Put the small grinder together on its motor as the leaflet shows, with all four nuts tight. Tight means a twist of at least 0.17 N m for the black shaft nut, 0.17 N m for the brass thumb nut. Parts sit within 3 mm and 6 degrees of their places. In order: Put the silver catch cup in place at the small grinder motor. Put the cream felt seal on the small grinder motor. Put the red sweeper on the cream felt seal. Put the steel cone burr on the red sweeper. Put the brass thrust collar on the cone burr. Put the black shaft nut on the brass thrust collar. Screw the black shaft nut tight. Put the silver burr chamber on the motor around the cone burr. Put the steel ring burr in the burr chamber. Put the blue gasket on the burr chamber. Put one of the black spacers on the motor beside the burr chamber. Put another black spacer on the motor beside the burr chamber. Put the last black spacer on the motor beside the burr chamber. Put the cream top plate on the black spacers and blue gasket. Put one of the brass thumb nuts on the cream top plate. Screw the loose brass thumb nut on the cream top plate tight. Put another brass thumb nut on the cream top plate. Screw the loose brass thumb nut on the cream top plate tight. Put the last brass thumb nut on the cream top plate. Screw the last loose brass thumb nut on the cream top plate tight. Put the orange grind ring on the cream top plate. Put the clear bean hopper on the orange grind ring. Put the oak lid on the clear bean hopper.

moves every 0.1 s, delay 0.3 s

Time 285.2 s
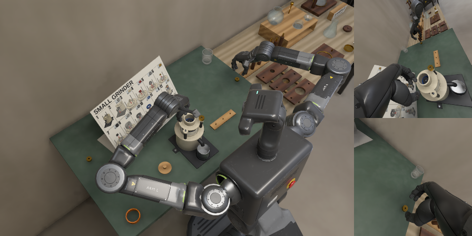C555 R578794530501600499436501576038t515521624i524573626m506573625r490541566l478539560e663738473 L501758434500600500465500406025t516473624i524433625m506432625r490459561l479460555e447730352

R499510500 L446483481499490501500
R499502499 L448484481499490501500e501499472
L449484481500490500500e502498474
L454485483500492500500e503497480
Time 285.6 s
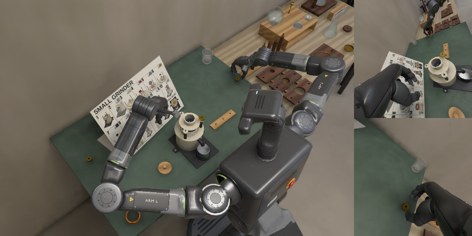C555 R580807535500600500436500577038t515521624i524573626m506573625r490541566l478539560e660739476 L480752427500600500477500403026t516473624i524433626m506432625r490460566l478461560e445731337

Re499500500 L463489486500493500500
L477492491
hold
hold
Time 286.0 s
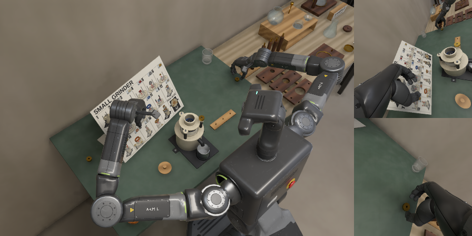C555 R580807535500600500436500577038t515521624i524573626m506573625r490541566l478539560e660739476 L461747420500600500489500401026t516473624i524433626m506432625r490460566l478461560e446731327

hold
hold
hold
L500499499
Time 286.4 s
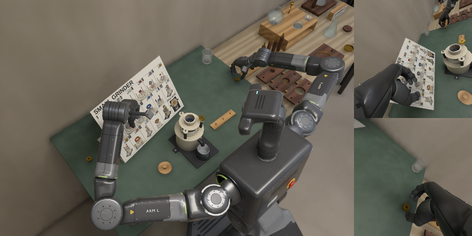C555 R580808535500600500436500577038t515521624i524573626m506573625r490541566l478539560e660739476 L457746419500600500491500400026t516473624i524433626m506432625r490460566l478461560e446731325

R501498498
hold
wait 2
R500507498
R500515498
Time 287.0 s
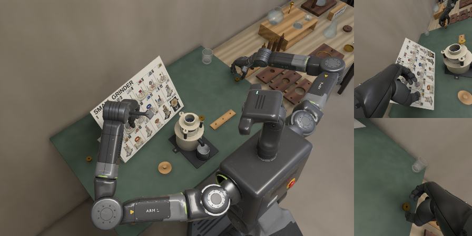C555 R580807535500600500436500577038t515521624i524573626m506573625r490541566l478539560e660739475 L457746419500600500491500400026t516473624i524433626m506432625r490460566l478461560e446731326

R500518498
R500513499500501500500
R500507499
R500502499
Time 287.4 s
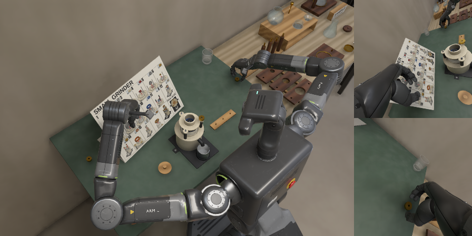C555 R580811535500600500436500577038t515521624i524573626m506573625r490541566l478539560e660740476 L457746419500600500491500400026t516473624i524433626m506432625r490460566l478461560e446731326

hold
hold
R500499499
hold
